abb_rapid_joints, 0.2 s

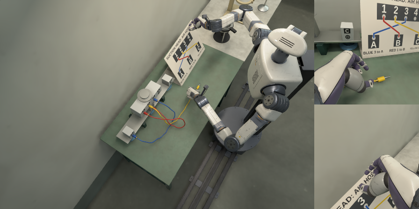R joints 14 72 -8 135 21 -100 139, 499 -440 326, 77 1 -64, 0 -100 0, 16, tips 15 25 124, 15 69 125, 6 44 74, -10 40 66, -21 39 60. L joints 31 28 -58 103 54 -43 41, 454 -65 76, -29 -61 -73, -90 43 0, 16, tips 15 -25 124, 15 -69 125, 6 -43 74, -10 -40 66, -21 -39 59. Torso joints 748. Base. Camera 593 781 1549, 8 -44 -90, -100 -5 -7
T_ROB_R: MoveAbsJ [13.9,71.6,-7.5,134.5,21.4,-99.5,139.0], vmax, fine, tool0;
T_ROB_R: g_MoveTo 16.3;
T_ROB_R: Set_thumb [14.9,25.0,124.5];
T_ROB_R: Set_index [15.3,69.0,125.4];
T_ROB_R: Set_middle [6.1,43.6,73.8];
T_ROB_R: Set_ring [-10.1,40.4,66.1];
T_ROB_R: Set_little [-21.5,39.5,59.8];
T_ROB_L: MoveAbsJ [30.9,28.3,-57.9,103.2,53.6,-42.9,41.4], vmax, fine, tool0;
T_ROB_L: g_MoveTo 15.7;
T_ROB_L: Set_thumb [15.0,-25.2,124.4];
T_ROB_L: Set_index [15.1,-68.7,125.3];
T_ROB_L: Set_middle [6.5,-43.2,74.3];
T_ROB_L: Set_ring [-9.7,-40.0,65.9];
T_ROB_L: Set_little [-21.5,-39.0,59.5];
Set_torso [748.3];
Set_base [0.0,0.0,0.0];

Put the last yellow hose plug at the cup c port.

T_ROB_R: g_MoveTo 16.1;
T_ROB_R: Set_thumb [14.9,24.8,124.0];
T_ROB_R: Set_index [15.2,68.4,125.3];
T_ROB_R: Set_middle [6.0,43.8,74.1];
T_ROB_R: Set_little [-21.3,39.5,59.9];
T_ROB_L: MoveAbsJ [29.0,25.7,-59.0,101.3,50.1,-41.5,41.9], vmax, fine, tool0;
T_ROB_L: g_MoveTo 15.6;
T_ROB_L: Set_thumb [15.0,-25.1,124.3];
T_ROB_L: Set_index [14.9,-69.1,124.8];
T_ROB_L: Set_middle [6.4,-43.4,73.8];
T_ROB_L: Set_ring [-9.7,-39.9,65.9];
T_ROB_L: Set_little [-21.3,-39.0,59.6];
